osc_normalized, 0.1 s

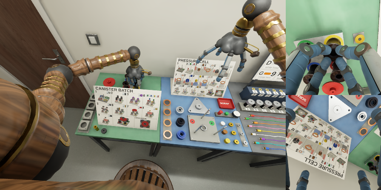R 751 -214 1236, 0 0 -100, 0 100 0, 195, tips 0 -110 179, 109 0 179, 0 109 179, -109 0 179. L 709 276 950, 0 0 -100, -72 -69 0, 21, tips 0 20 179, 20 0 179, 0 -21 179, -21 0 179. Base. Camera 108 23 1714, 54 18 -82, 31 -95 0

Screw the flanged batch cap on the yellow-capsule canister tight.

[0.000, 0.000, 0.000, 0.000, 0.000, 0.000, -1.00, 0.000, 0.000, 0.000, 0.000, 0.000, 0.000, 0.000, 0.000, 0.000, 0.000, 0.000, 0.000, -0.001, -0.001, -0.017, -0.004, 0.001, 0.278, 0.79, 0.000, 0.000, 0.000, 0.000, 0.000, 0.000, 0.000, 0.000, 0.000, 0.000, 0.000, 0.000, 0.000, 0.000, 0.000]
